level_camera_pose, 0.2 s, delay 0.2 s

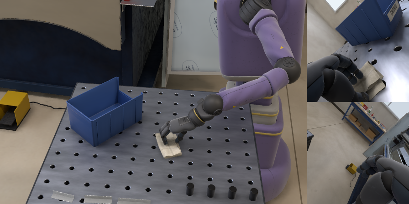R 124 671 1779, 0 100 0, -98 0 18, 83, tips 17 -11 104, 26 92 107, 7 92 107. L 87 996 1098, -17 98 0, 97 17 18, 29, tips 17 -22 106, 26 -66 108, 7 -66 108. Camera 1815, 1 60 80, 100 -2 0
R531668695500600500402500518083t500500500i500500500m500500500 L522749524483598500597517518029t500500500i500500500m500500500

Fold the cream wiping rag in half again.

L522750524483598500597517518037t500501500i500494500m500494500
